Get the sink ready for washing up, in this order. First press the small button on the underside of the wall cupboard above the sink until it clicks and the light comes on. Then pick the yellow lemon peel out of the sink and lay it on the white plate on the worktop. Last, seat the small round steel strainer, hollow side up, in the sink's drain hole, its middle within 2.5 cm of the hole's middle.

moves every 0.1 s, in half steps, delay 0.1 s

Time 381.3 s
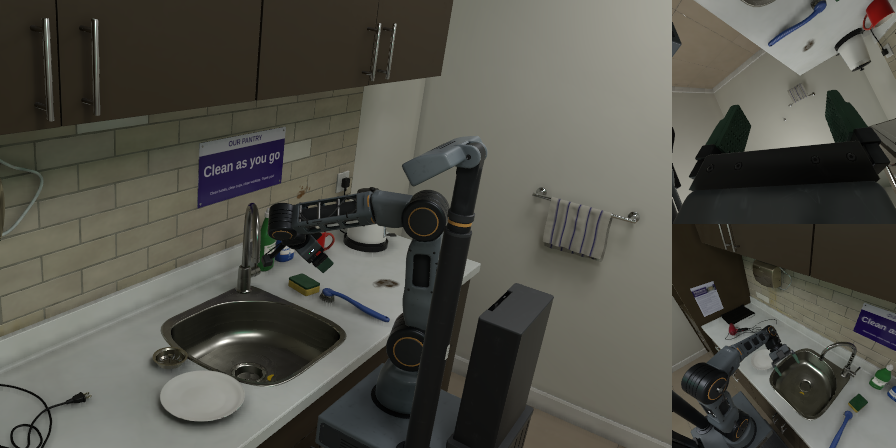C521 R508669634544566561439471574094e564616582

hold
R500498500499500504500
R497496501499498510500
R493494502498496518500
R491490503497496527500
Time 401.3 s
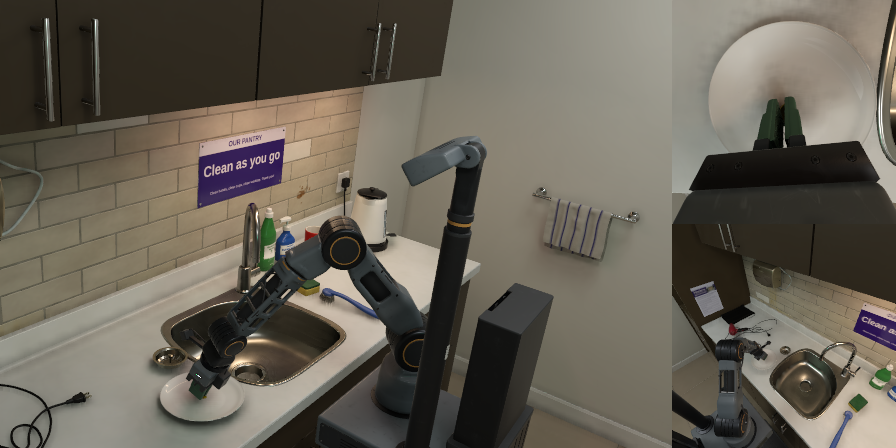C521 R444740573465592517544500590007e520633573

hold
hold
hold
hold
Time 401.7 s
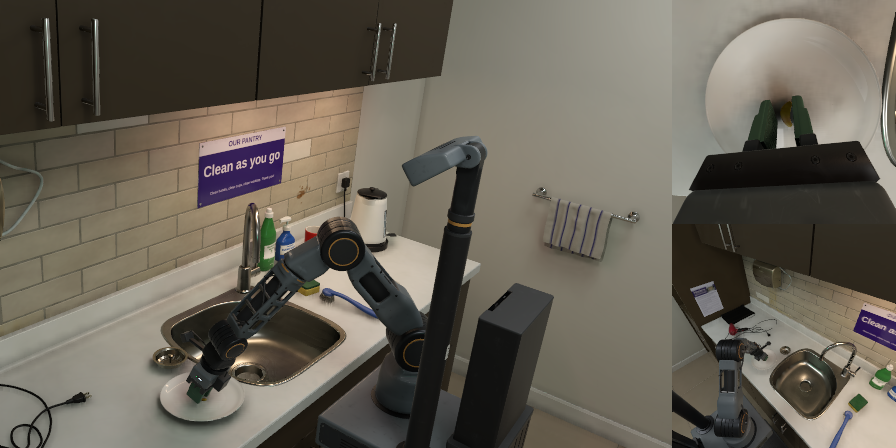C521 R444741573464592517544500590022e519634573

hold
hold
R492482510
R484462522501498503500
R470450540504494501500
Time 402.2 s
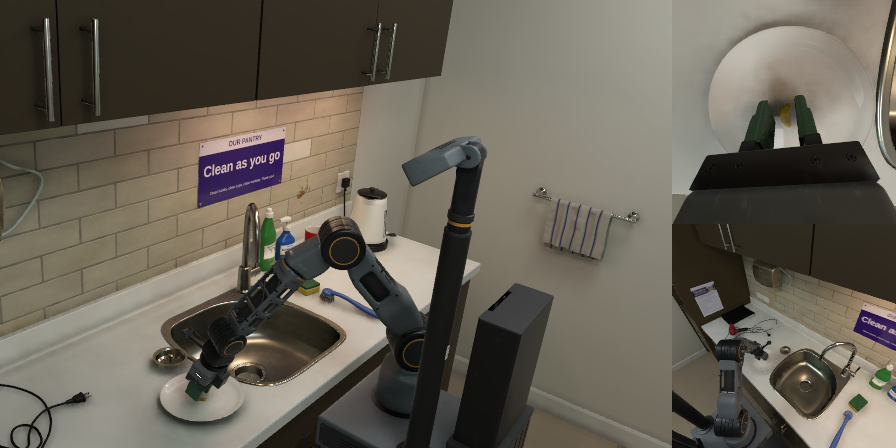C521 R443739575464592517544500590028e519634574

R459448554505490497500
R451464564503486491500
R450482568501484485500
R447496569497480484500
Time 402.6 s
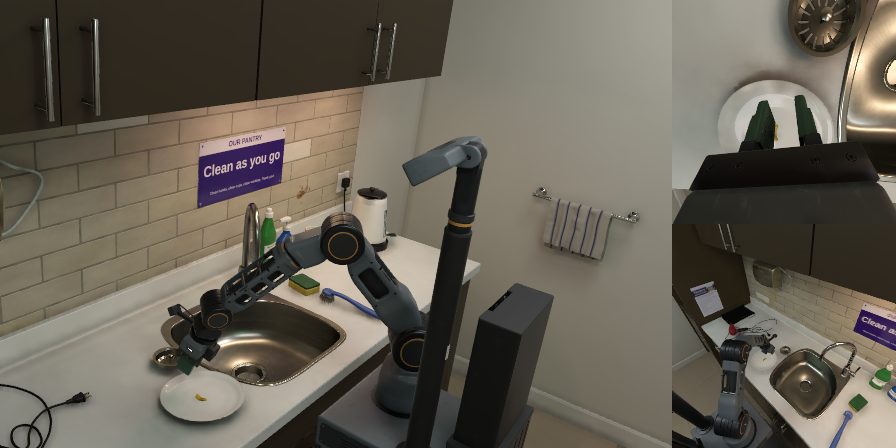C521 R434730587467593516536497593028e520633579

R444504572494478487500
R445510570494480494500
R449514565494484498500
R460512550496490501500
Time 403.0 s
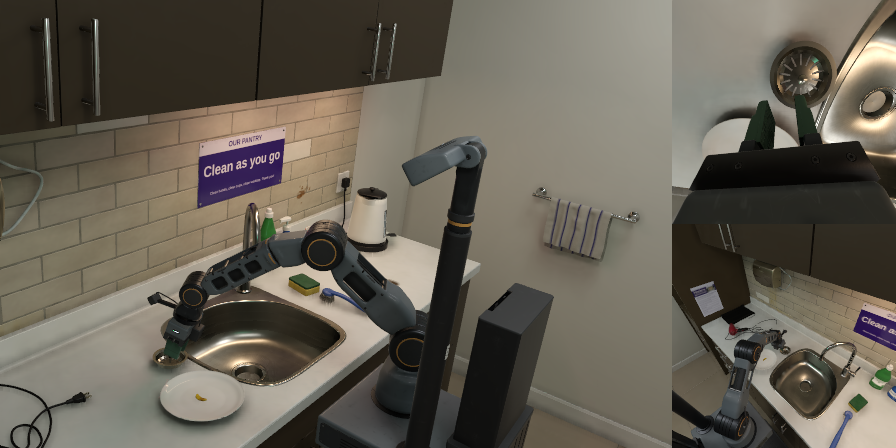C521 R422731602472596508521498598028e511642587

R473510535497496501500
R487504519
R496500505499500502500
hold
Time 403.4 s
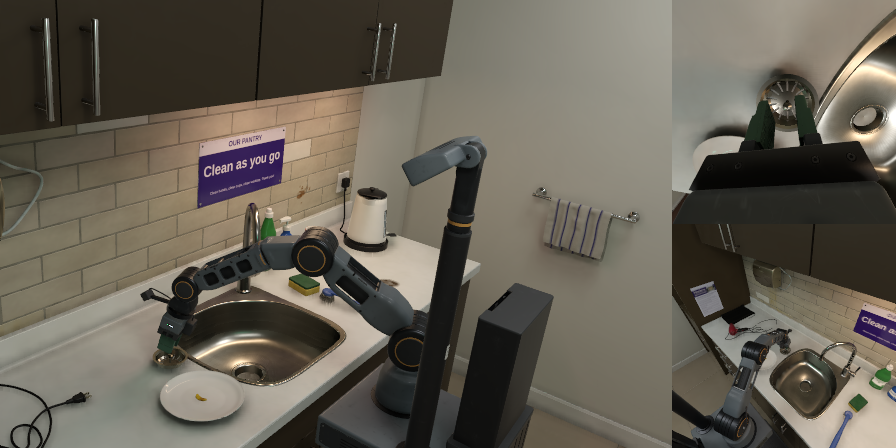C521 R417732609472596505518500598028e506649592

hold
R500514500
R502526501
R502530501
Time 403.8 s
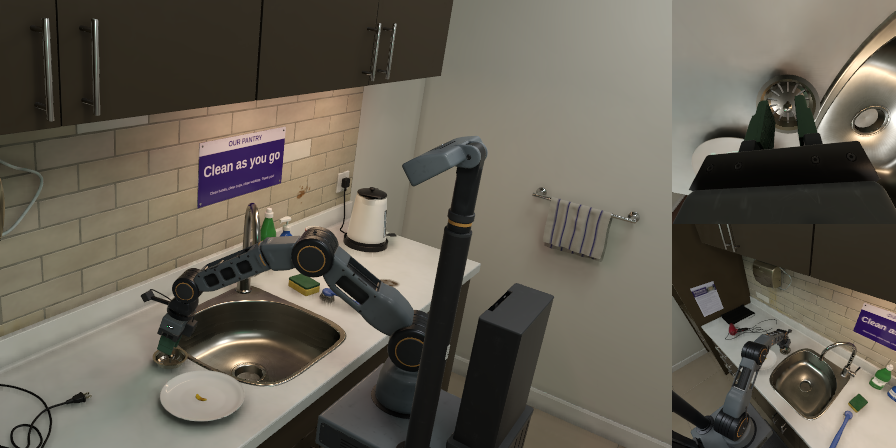C521 R417734609471596505518501598028e506649592

R502524501
R500522500
R500518500
R500510500
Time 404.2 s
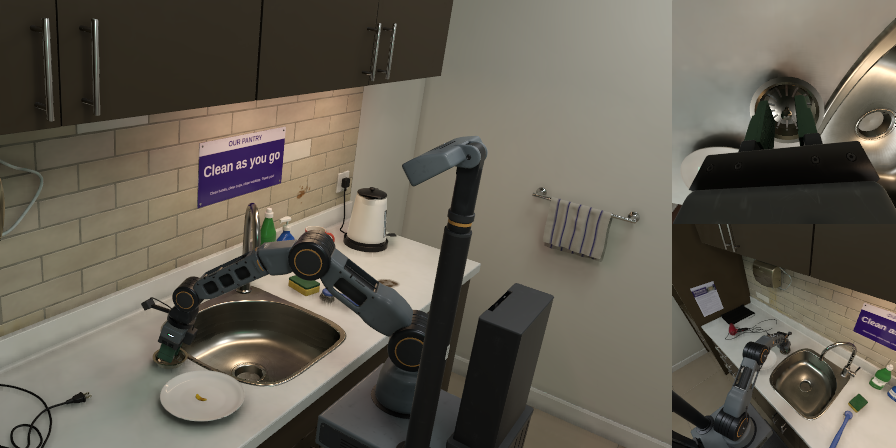C521 R418739609471596505518501598028e504651593

hold
hold
R500500500500500500480
hold
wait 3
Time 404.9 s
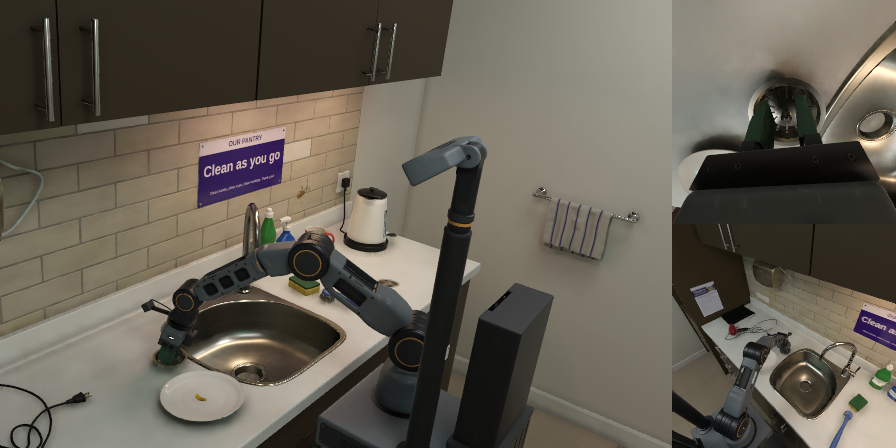C521 R418740609471596505518501598028e504652593

hold
hold
hold
R500498500500500500496
R500492500
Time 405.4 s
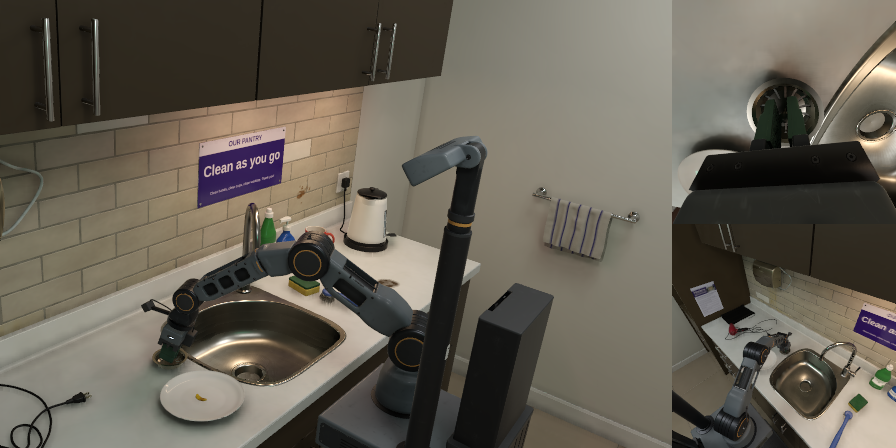C521 R418740609471596505518501598012e504652593

R500482500
R500470500
R500462500
R500472500
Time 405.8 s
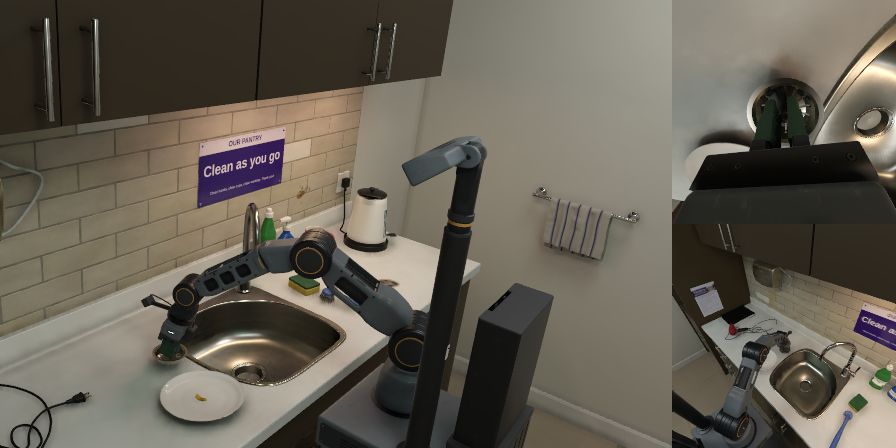C521 R418736609471596505518501598012e505650592

hold
hold
hold
R516492516500504500500
R533486534500508500500
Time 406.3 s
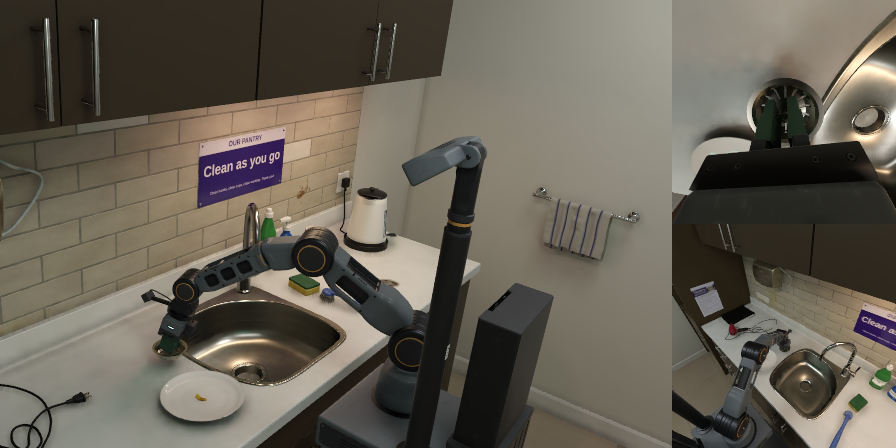C521 R418733609471596505518501598012e506649592

R552484553500512500500
R564490566500516500500
R572496575500518500500
R574504575501520498500
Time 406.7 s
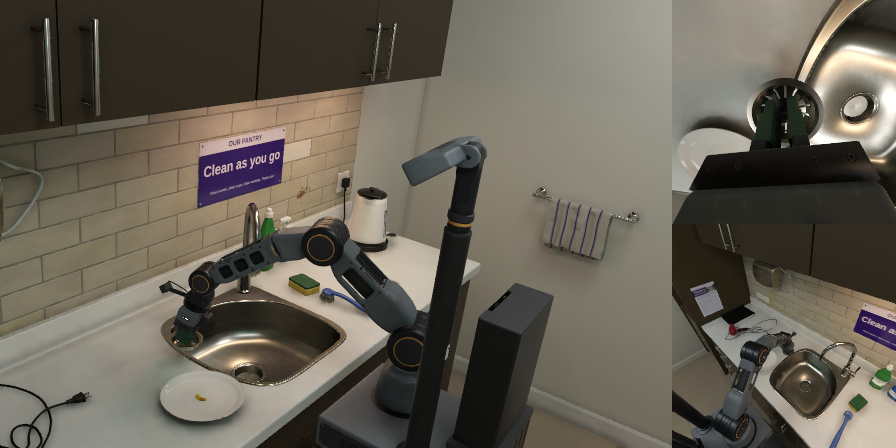C521 R428731619471595507527501596012e513642596

R574514575501520498500
R572524575500520500500
R569536571500518500500
R564548566501518498500
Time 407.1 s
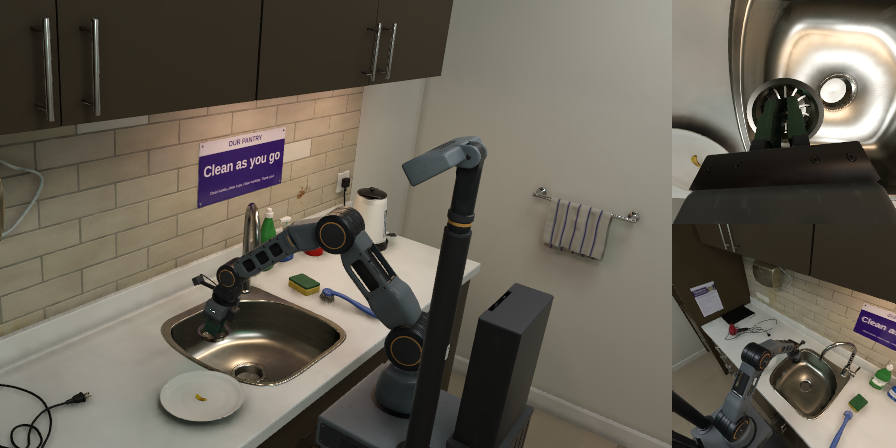C521 R444733635473596511541501591012e520637602

R560560560501518498500
R555570556500516500500
R552576553500516500500
R547580547500514500500
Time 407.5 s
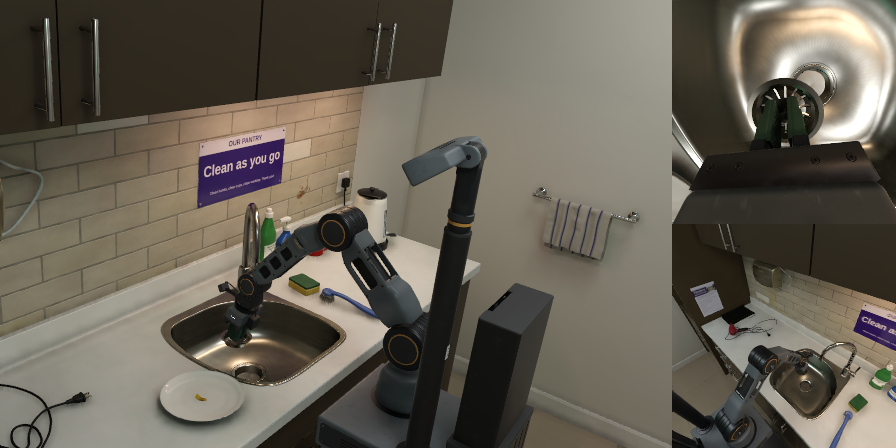C521 R457746649475596514552501585012e521640610

R537584535502510501500
R526584523502508501500
R513568513
R505548504
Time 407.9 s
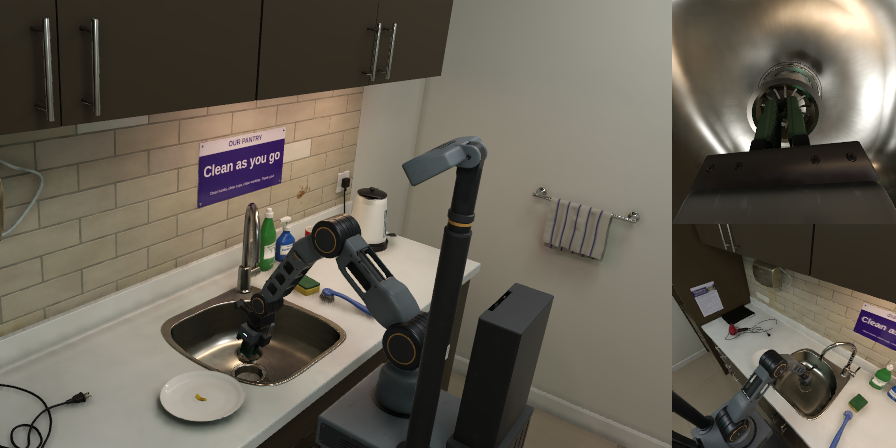C521 R465764657476596517559501580012e517649619

R502522501
R500506500
hold
hold
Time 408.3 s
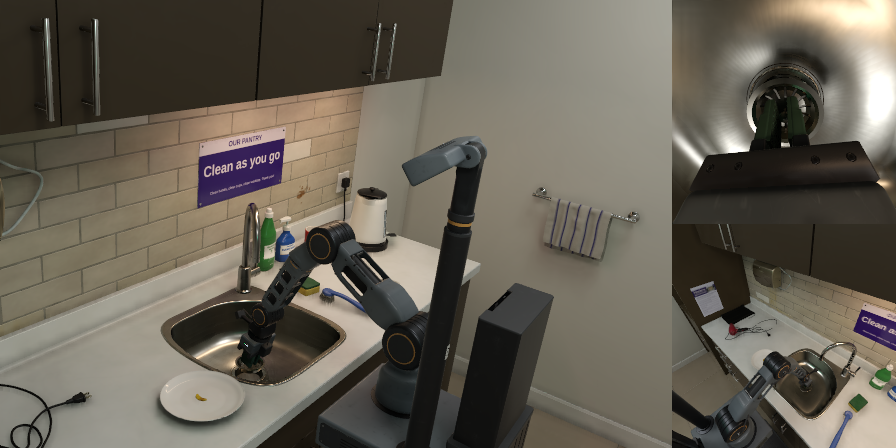C521 R466771658476596517560500580012e515654621

R500502500
R498506499
R497510501
R497510501
R497512501
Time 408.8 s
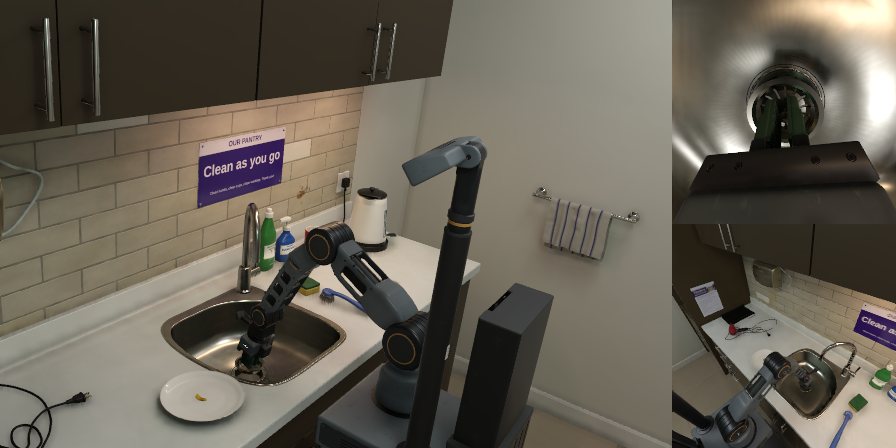C521 R466772658476596517560500580012e515655621

R497512501
R498510499
R500510500
R500510500
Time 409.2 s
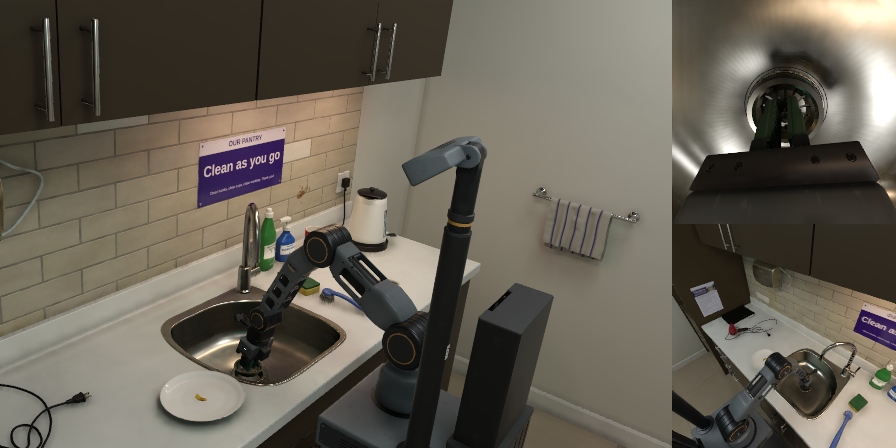C521 R465775658476596517560500580012e514657622

R500510500
R500510500
R500510500
R500510500
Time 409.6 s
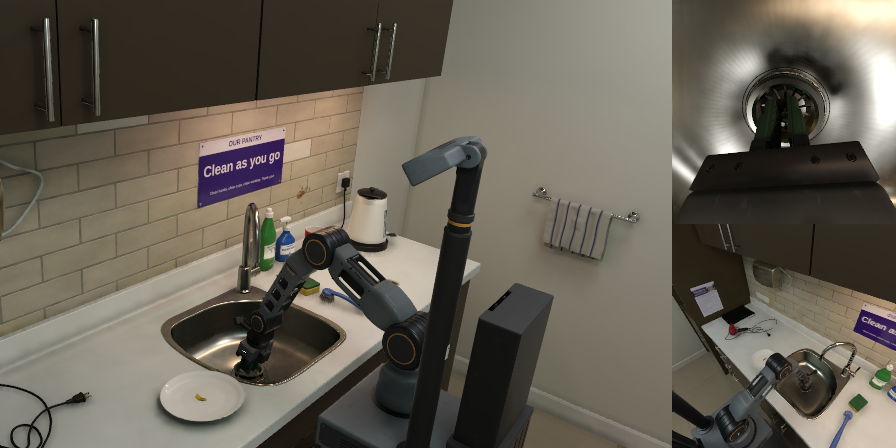C521 R465777658476596517560500580012e513658622

R500510500
R500512500
R500510500
R500510500
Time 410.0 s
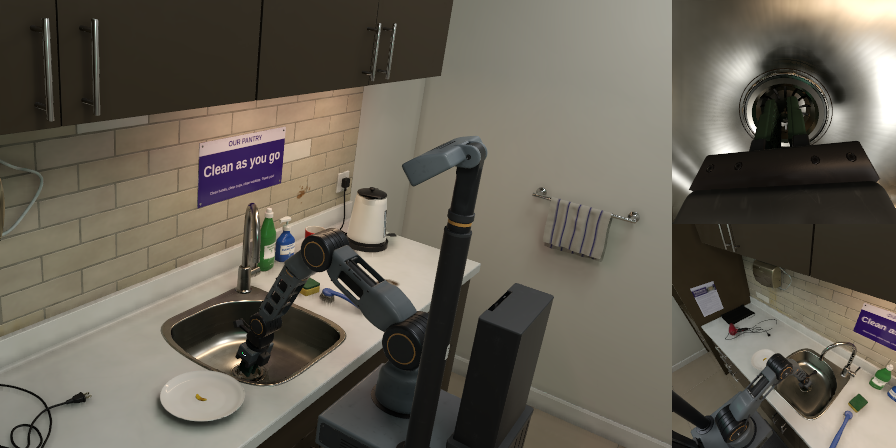C521 R465779658476596517560500580012e512660623

R500510500
R502512501
R500500500
hold
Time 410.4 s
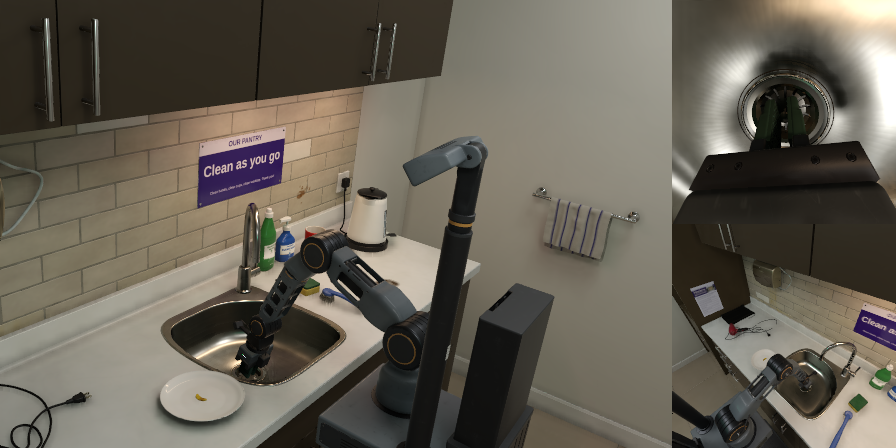C521 R465780658476595517560500580012e512661623

hold
hold
hold
hold
R502500501500500500516
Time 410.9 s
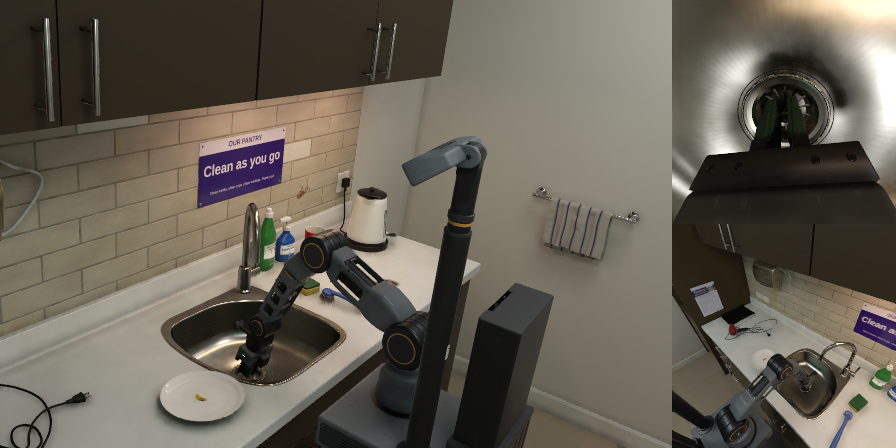C521 R465780658476596517560500580012e512661623

hold
hold
hold
hold
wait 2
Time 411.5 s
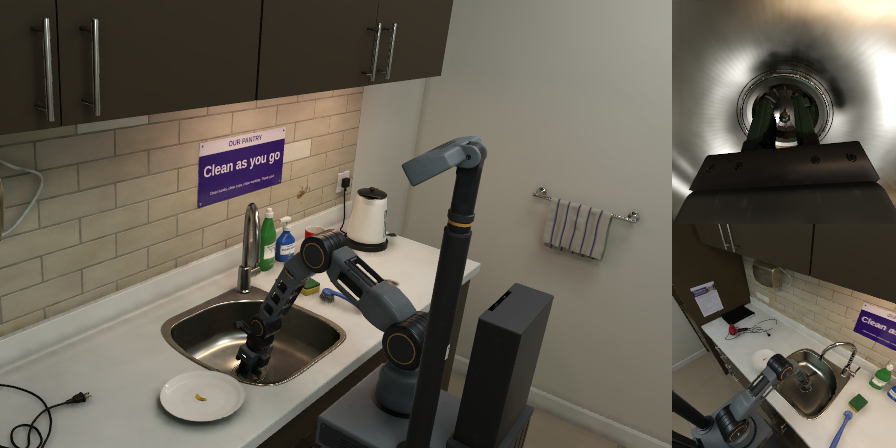C521 R465780658476596517560500580028e512661623

hold
R501490498
R503472497
R506450496500500500506
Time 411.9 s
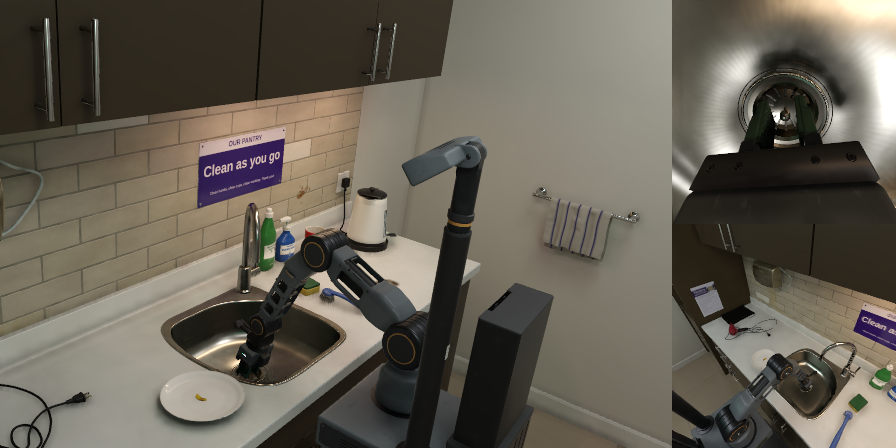C521 R465780658476596517560500580028e512660623

R513430492
R522418484500500500520
R533414477501500503500
R536418474501500503534
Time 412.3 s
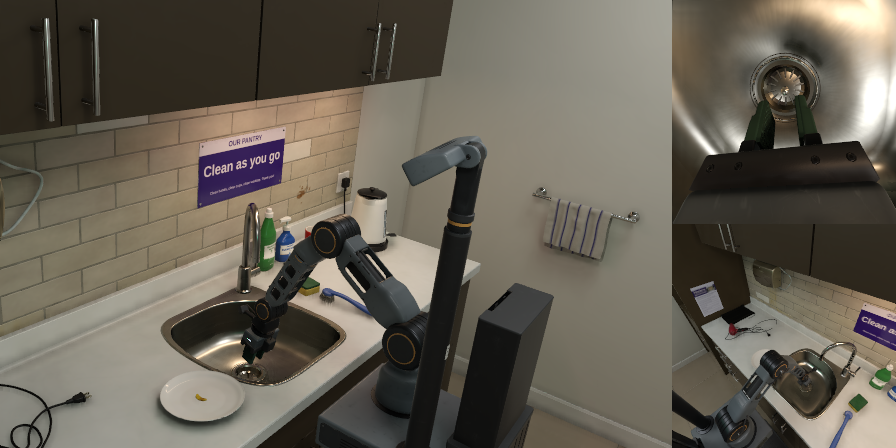C521 R469763655476595518560500580028e518648619

R538418475502502501500
R539416473502502501540
R539418473501500503540
R539420473501500503540
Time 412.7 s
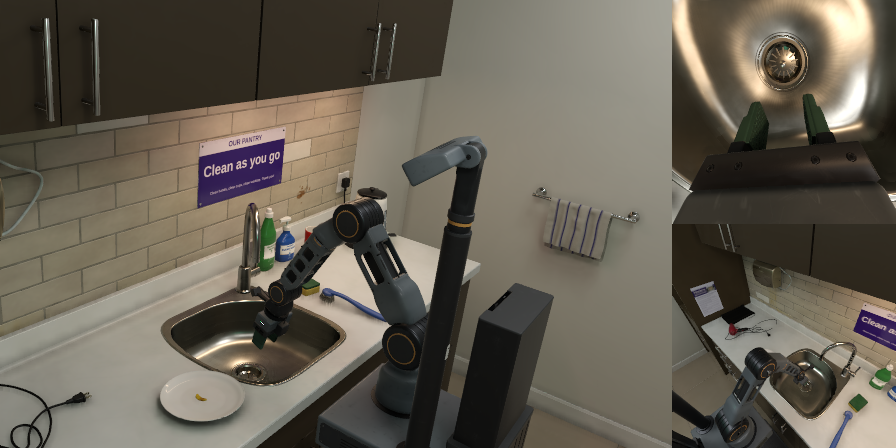C521 R478745649474595519560500580049e530633610

R536424474502500501535
R530436479500500500531
R522452484500500500500
R513470492
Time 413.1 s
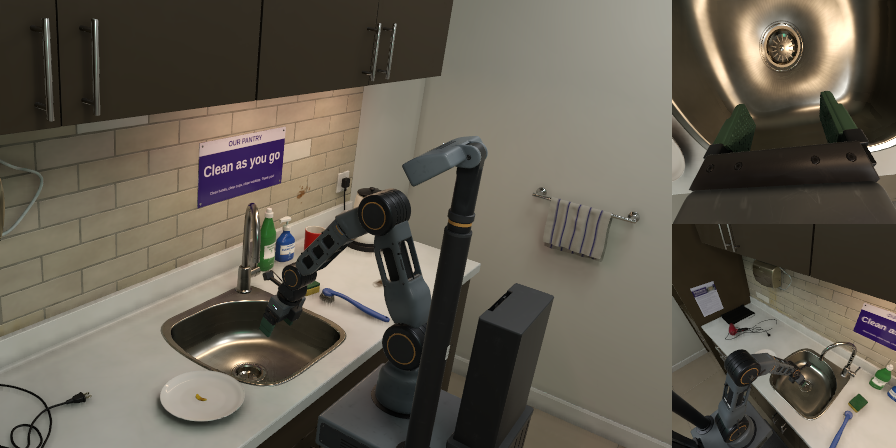C521 R485730644473594520560500580085e543623600

hold
R500498500
hold
hold
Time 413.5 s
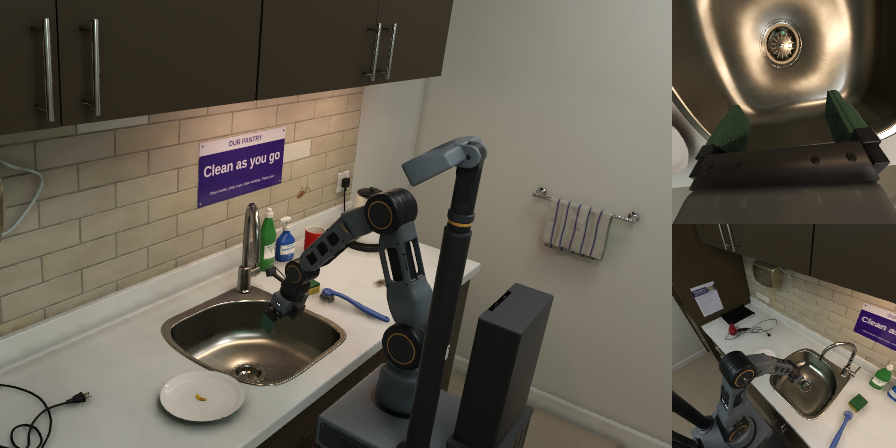C521 R486727643473594520560500580094e547621597

hold
hold
hold
hold
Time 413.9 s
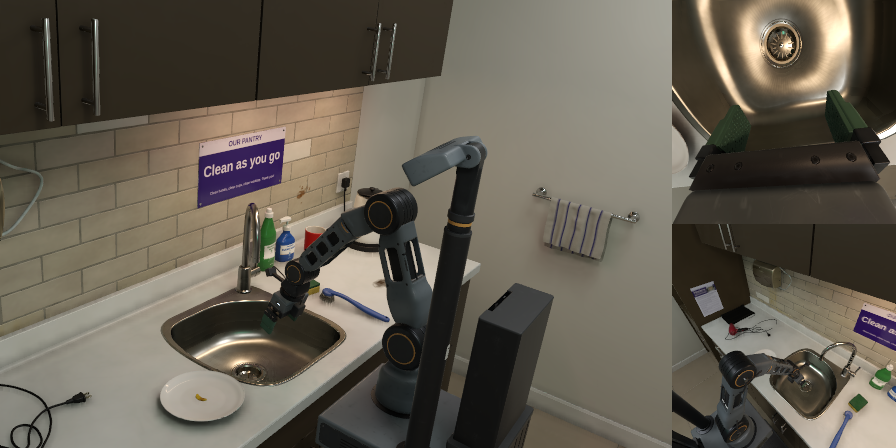C521 R486727643473594520560500580094e547621597

hold
hold
